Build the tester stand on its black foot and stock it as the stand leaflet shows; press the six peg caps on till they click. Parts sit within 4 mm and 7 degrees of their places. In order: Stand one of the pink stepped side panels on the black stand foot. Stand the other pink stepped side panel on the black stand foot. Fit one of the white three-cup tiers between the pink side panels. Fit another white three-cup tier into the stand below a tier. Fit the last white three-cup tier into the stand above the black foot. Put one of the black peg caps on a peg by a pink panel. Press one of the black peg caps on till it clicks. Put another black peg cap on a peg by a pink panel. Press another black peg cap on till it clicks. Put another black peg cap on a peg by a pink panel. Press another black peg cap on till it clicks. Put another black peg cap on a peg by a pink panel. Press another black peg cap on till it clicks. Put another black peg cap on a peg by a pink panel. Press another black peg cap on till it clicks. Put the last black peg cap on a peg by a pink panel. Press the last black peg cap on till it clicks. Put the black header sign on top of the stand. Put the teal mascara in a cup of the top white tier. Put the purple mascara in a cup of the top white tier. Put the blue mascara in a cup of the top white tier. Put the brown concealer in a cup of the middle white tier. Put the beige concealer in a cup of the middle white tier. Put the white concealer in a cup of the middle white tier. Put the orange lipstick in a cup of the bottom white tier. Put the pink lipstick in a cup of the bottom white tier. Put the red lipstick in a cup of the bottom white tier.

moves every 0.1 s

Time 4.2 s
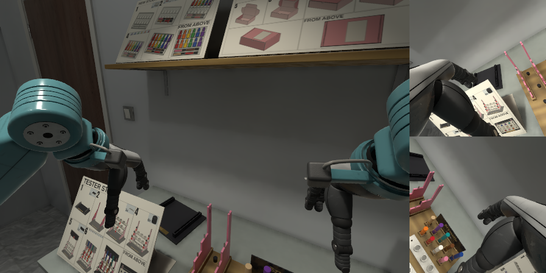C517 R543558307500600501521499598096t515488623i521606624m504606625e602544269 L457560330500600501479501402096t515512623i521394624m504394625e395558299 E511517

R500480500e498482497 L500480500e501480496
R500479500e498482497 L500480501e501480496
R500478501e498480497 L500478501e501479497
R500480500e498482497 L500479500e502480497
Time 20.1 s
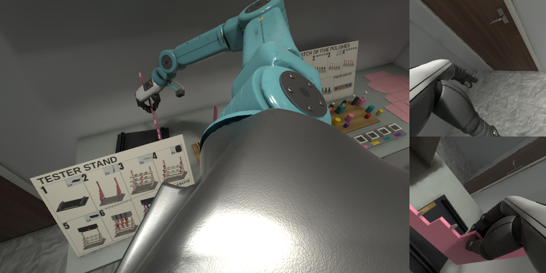C549 R443620385494597524403500474000t516538624i523553626m505554625e528538359 L377548206500600500595500467096t515512623i521394624m504394625e405546141 E429550

R471503497501502500500e471497504 Le500501501
R471504497e473500502
R473506494500501500500
R474507492501501501500
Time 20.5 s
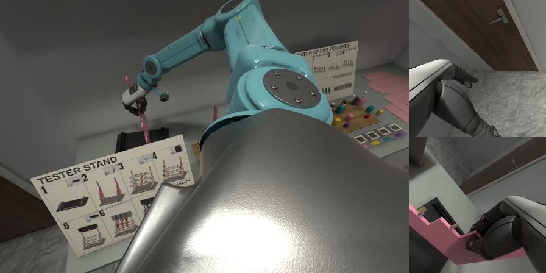C549 R430623383494597524403500476000t516538624i523553626m505554625e513537360 L377548206500600500594500467096t515512623i521394624m504394625e404546142 E429550

R473507490501502501500e474504500
R474507490e475505499
R475508491501501500500e475506498
R475509491501501500500e475507497
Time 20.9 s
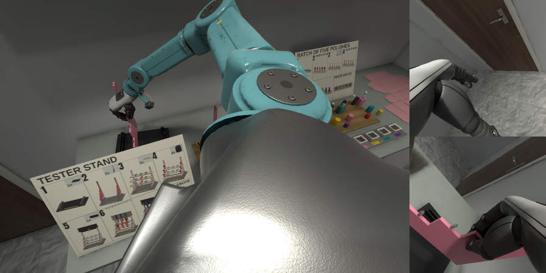C549 R420626379495597525403501478000t516538624i523553626m505554625e505539360 L377548206500600500595500467096t515512623i521394624m504394625e404546142 E429550

R476511490501502501500t505529486i497479489e477508496
R471514489501502501500e472514494
R462520487501502500500e462520489
R464525488500502500500e460521486
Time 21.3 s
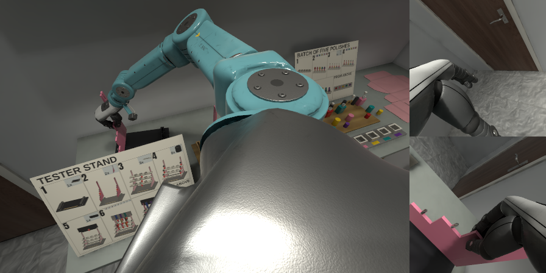C549 R406633374495596526402500480000t516538624i520553626m505553625e492544357 L377548206500600500595500467096t515512623i521394624m504394625e404546142 E429550

R476522492
R489515497
hold
hold
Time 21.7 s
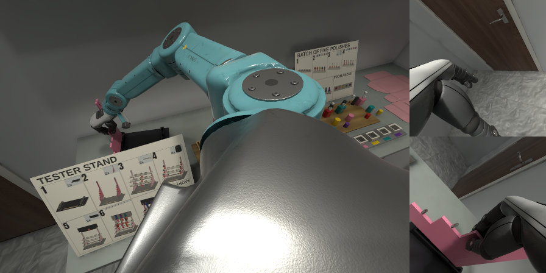C549 R402638373495596526402500481000t516538624i520553626m505553625e484550353 L377548206500600500595500467096t515512623i521394624m504394625e404546142 E429550

R500500500501500500500
hold
hold
B501499500
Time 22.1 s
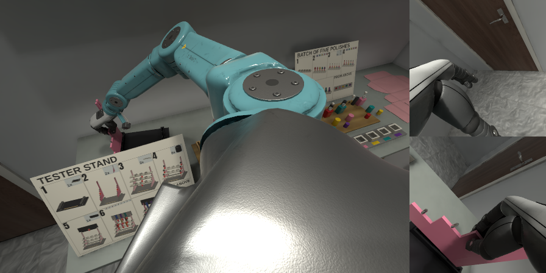C549 R402638373495596527402500481000t516538624i520553626m505553625e484550353 L377548206500600500595500467096t515512623i521394624m504394625e404546142 E429550

B506492500
B514481500
B520473500
B519474500
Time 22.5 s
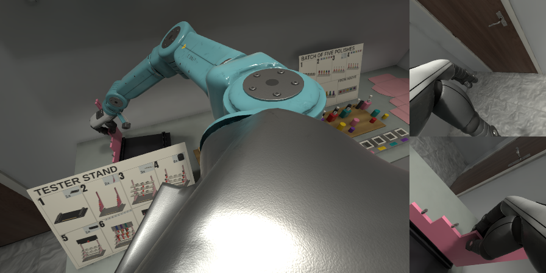C549 R402639373495596527402500481000t516538624i520553626m505553625e485549351 L377548206500600500595500467096t515512623i521394624m504394625e405546139 E429550

B512483500
hold
hold
hold
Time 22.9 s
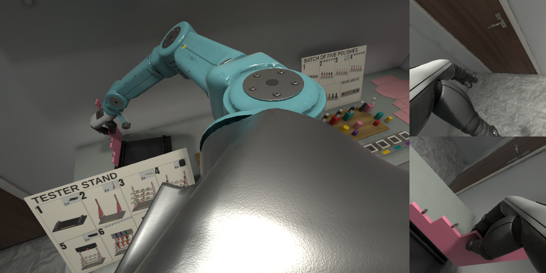C549 R402638373495596527402500481000t516538624i520553626m505553625e484550354 L377548206500600500595500467096t515512623i521394624m504394625e404546143 E429550

hold
hold
hold
R500498499
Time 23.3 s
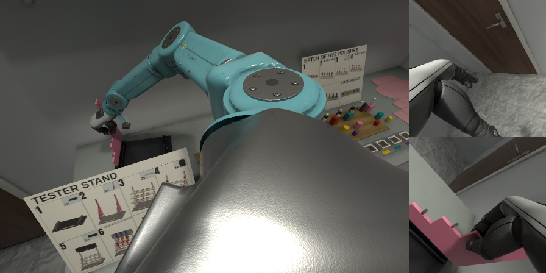C549 R402638373495596527402500481000t516538624i520553626m505553625e484550353 L377548206500600500595500467096t515512623i521394624m504394625e404546142 E429550

hold
hold
hold
R501503498499498502500
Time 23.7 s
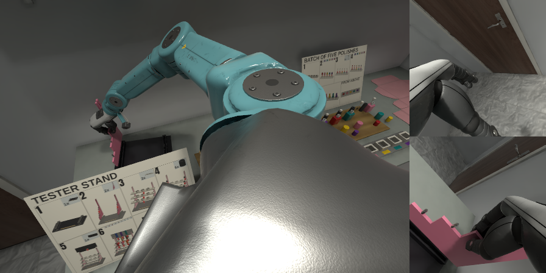C549 R402638373495596527402500481000t516538624i520553626m505553625e484550353 L377548206500600500595500467096t515512623i521394624m504394625e404546142 E429550

R502506497498496503500
R502509498498496503500
R502510500498497503500t504529486m500491495
R502510500
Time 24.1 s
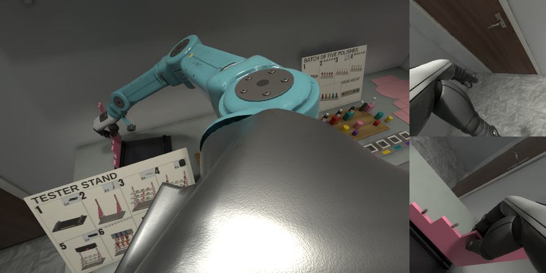C549 R403642372489597523403495476000t516538624i520553626m504553625e487556353 L377548206500600500595500467096t515512623i521394624m504394625e404546142 E429550

R501507500
R499503499500500501500
hold
hold
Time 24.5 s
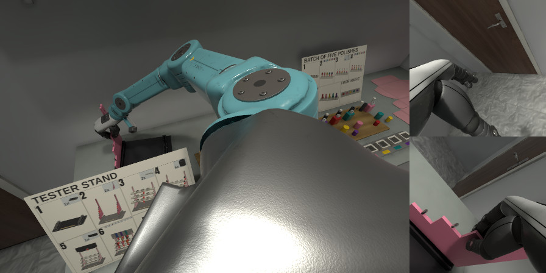C549 R402644372489597523403494476000t516538624i520553626m504553625e488558352 L377548206500600500595500467096t515512623i521394624m504394625e404546142 E429550

hold
R501501500
R501503499
R501504499499499500500
R500504498
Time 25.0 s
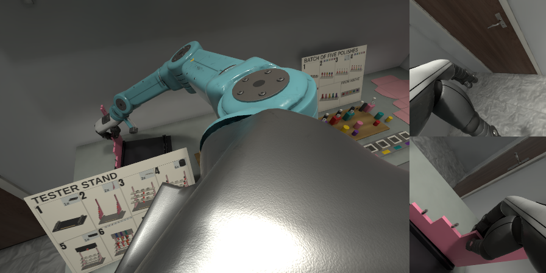C549 R403645372488597523403494476000t516538624i520553626m504553625e488560352 L377548206500600500595500467096t515512623i521394624m504394625e404546142 E429550

R501504498500500500500
R501504497
R500505500498500499500
R500508502496500499500
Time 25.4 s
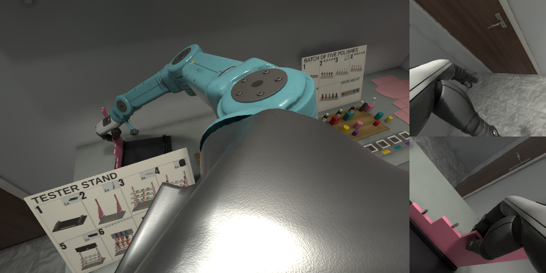C549 R403647371489597522403495476000t516538624i520553626m504553625e488561351 L377548206500600500595500467096t515512623i521394624m504394625e404546142 E429550

R499511506496500499500
R500512506496500499500
R500508503t503529487i499478489m500492496
R500503501499500500500
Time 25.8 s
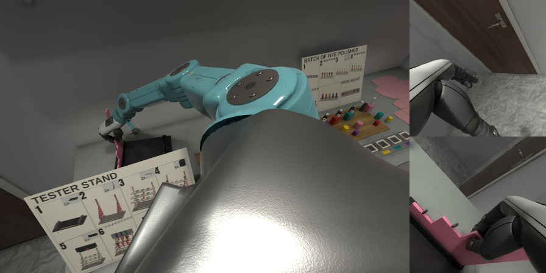C549 R403651373490598516403494476000t515538624i520553626m504553625e486568348 L377548206500600500595500467096t515512623i521394624m504394625e404546142 E429550

hold
hold
Rt502523490i498484492m501494497
Rt501508497i499494498m501498499
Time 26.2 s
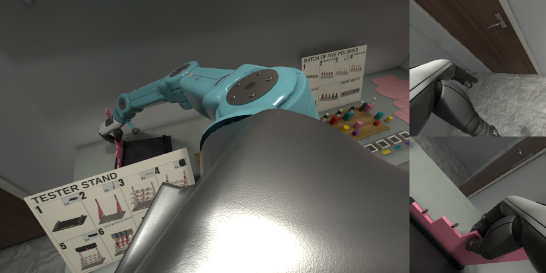C549 R403651373490598516403494476000t515538624i520553626m503553625e485568347 L377548206500600500595500467096t515512623i521394624m504394625e404546142 E429550

Rt500499500i501500500m500501500
Rt501498500i503501500m500501500
Rt500498500i501501500m500502500
Rt500498500i500502500m500502500
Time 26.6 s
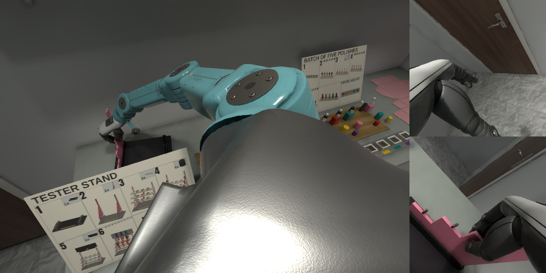C549 R403651373490598516403494476005t515535624i521555626m503555625e485568348 L377548206500600500595500467096t515512623i521394624m504394625e404546142 E429550

Rt500495500i500507500m500506500
Rt500490500i500512499m500511500
Rt500492500m500510500
Rm501507500
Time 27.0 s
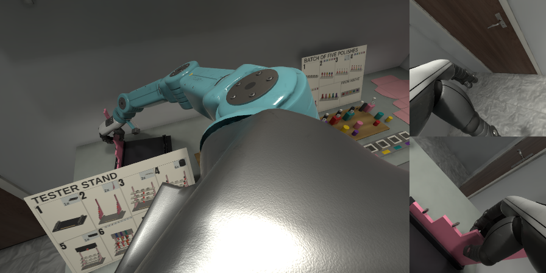C549 R403651373490598516403494476022t515527624i521565625m503565625e485568348 L377548206500600500595500467096t515512623i521394624m504394625e404546142 E429550

Rt500499500
hold
hold
hold
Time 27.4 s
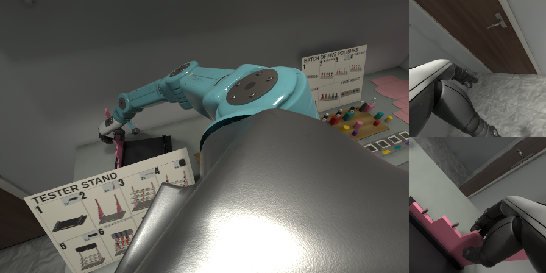C549 R403651373490598516403494476026t515526624i521568625m504567625e485568348 L377548206500600500595500467096t515512623i521394624m504394625e404546142 E429550

hold
R499498499e502505497 L500497500
R498490499e506510491 L500490500e500494504
R499483500e507509486 L501483500e501488505
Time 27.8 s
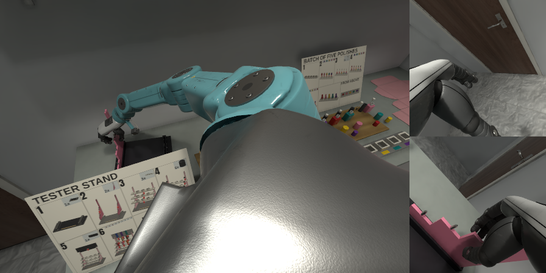C549 R402651372490598516403494475026t515526624i521568625m504567625e487572346 L377548206500600500594500467096t515512623i521394624m504394625e404547143 E429550

R502482502e505506484 L501481500e501484503
R501487501e501506484 L500486500e501487501
Re499509487 L499494500
R500499500
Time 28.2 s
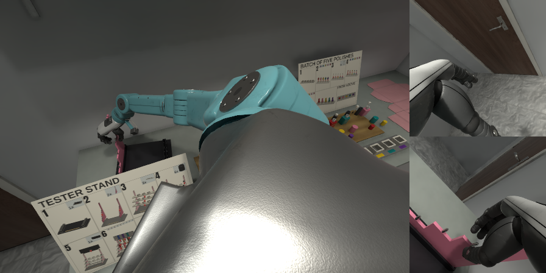C549 R401652373490598516403494476026t515526624i521568625m504567625e486581340 L376548206500600500595500467096t515512623i521394624m504394625e404548144 E429550

hold
hold
hold
hold
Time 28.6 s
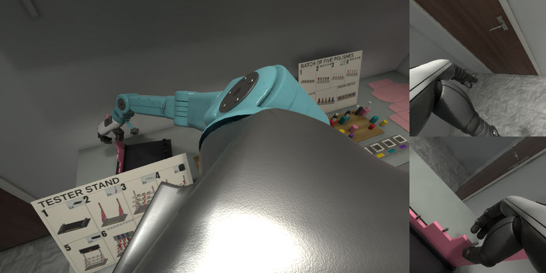C549 R402651373490598516403494476026t515526624i521568625m504567625e487581340 L376548206500600500595500467096t515512623i521394624m504394625e404548144 E429550

Re498503497
R499500501e497506493
Re497508491
Re497508491
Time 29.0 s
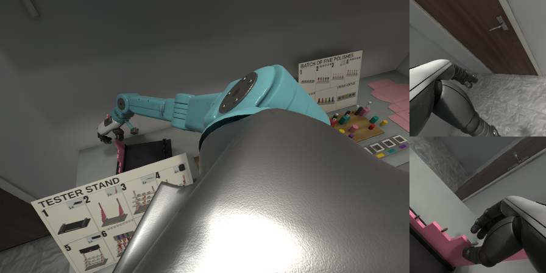C549 R402651373490598516403494476026t515526624i521568625m504567625e486583338 L376548206500600500595500467096t515512623i521394624m504394625e404548144 E429550

Re497508490
Re496508490
Re496507490
hold
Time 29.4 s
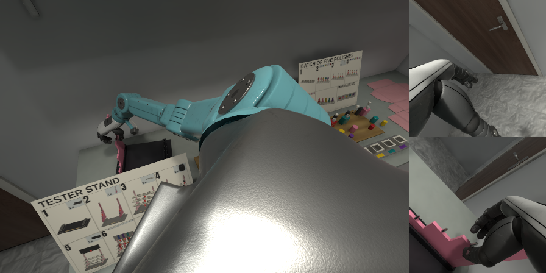C549 R402651373490598516403494476026t515526624i521568625m504567625e484586334 L376548206500600500595500467096t515512623i521394624m504394625e404548144 E429550

hold
hold
R500492500t500501500
R502484500t500507499i500497500m500499500
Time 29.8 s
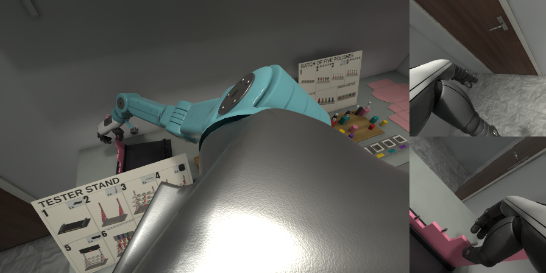C549 R402650373490598516403494476026t515526624i521568625m504567625e485587334 L376548206500600500595500467096t515512623i521394624m504394625e404548144 E429550

R509477498t500502500i500499500
R517474495t500504499i500498500
R526477491501499500500t501510497i500494498m500496499
R534483487t500501500i500499500m499500500e546510503
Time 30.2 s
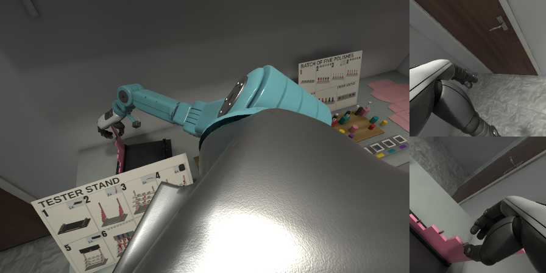C549 R408640371490598518403494475018t515533623i521564625m504566625e497589337 L376548206500600500594500467096t515512623i521394624m504394625e404548144 E429550

R542489484501499500500t500504499i500497499m500499499e551509500
R547493483502499500500t499493502i500503501m500501501
R551497483502498500500i500502501
R553499484502498500500m500500501
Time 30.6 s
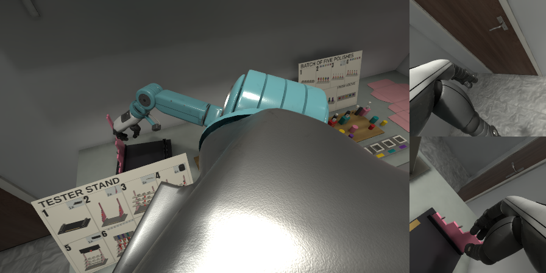C549 R427637364489597521404495474019t515531624i521565625m504566625e520592336 L376548206500600500594500467096t515512623i521394624m504394625e404548144 E429550

R553500486502498500500
R552500488502498499500
R554499491502498499500e551489485
R557499493
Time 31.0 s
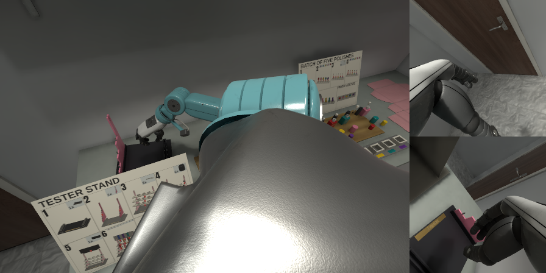C549 R452636359489596524405496470021t515529624i521565625m504565625e549586329 L376548206500600500594500467096t515512623i521394624m504394625e404548144 E429550

R557500496502499500500
R556501500503498500500
R556501504
R555499507502499499500
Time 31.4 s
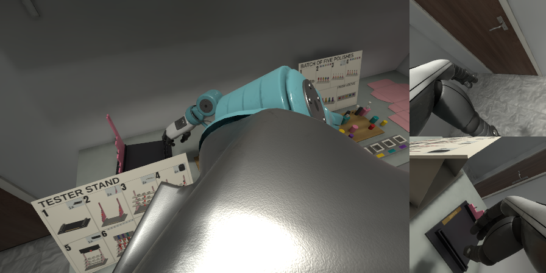C549 R473636358488596526405497468021t515529624i521565625m504565625e562580322 L376548206500600500595500467096t515512623i521394624m504394625e404548144 E429550

R554500510503499499500e527487473
R553502510503498499500e519499468
R552505510502498499500e511509465
R550510509502499500500e506510469
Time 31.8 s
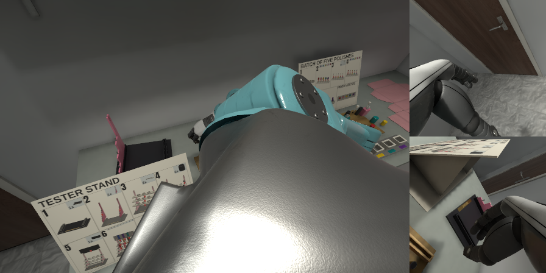C549 R496636362488595530406499466021t515529624i521565625m504565625e571579309 L376548206500600500595500467096t515512623i521394624m504394625e404548144 E429550

R546519509502499500500e503507478
R539526509502499499500
R525526507
R511522504
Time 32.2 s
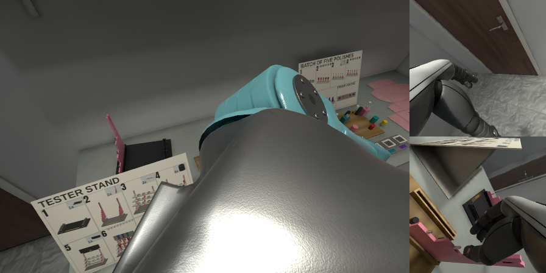C549 R512645366487594532406499465021t515529624i521565625m504565625e571581302 L376548206500600500595500467096t515512623i521394624m504394625e403548144 E429550

R503513501
hold
hold
R500500500
hold
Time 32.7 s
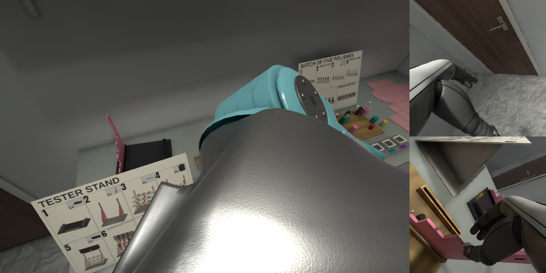C549 R513649366488594532406500465021t515529624i521565625m504565625e570583302 L376548206500600500595500467096t515512623i521394624m504394625e404548144 E429550

R500503500
R500509500
R500516500
R500522499
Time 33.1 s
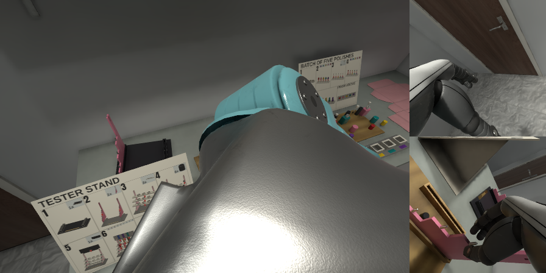C549 R513653366488594532406500465021t515529624i521565625m504565625e569584302 L376548206500600500595500467096t515512623i521394624m504394625e404548144 E429550

R500523499
R500518499
R499510499
R500504499
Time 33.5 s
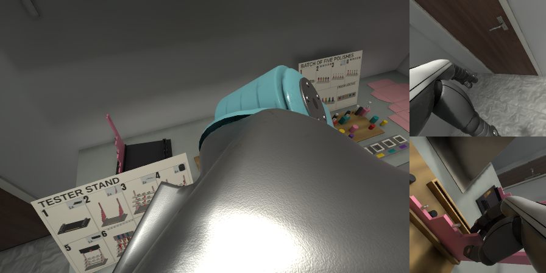C549 R512660366488594532406500465021t515529624i521565625m504565625e566588302 L376548206500600500595500467096t515512623i521394624m504394625e404548144 E429550

R500501500
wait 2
Rt500506500i500495500m500495500
hold
Ri500495500m500495500
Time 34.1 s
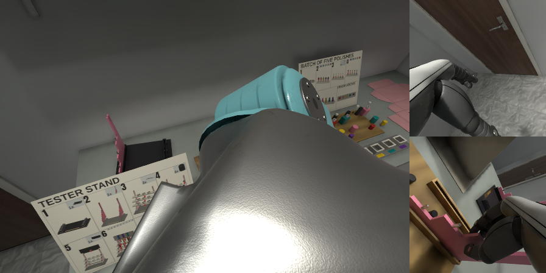C549 R512660366488594532406500465014t515533625i521562626m504562625e566588302 L376548206500600500595500467096t515512623i521394624m504394625e404548144 E429550

Rt500505500i500495500m500495500
Rt500504500i500495500m500495500
Rt500505500i500494500m500494500
Rt500505500i500494500m500494500
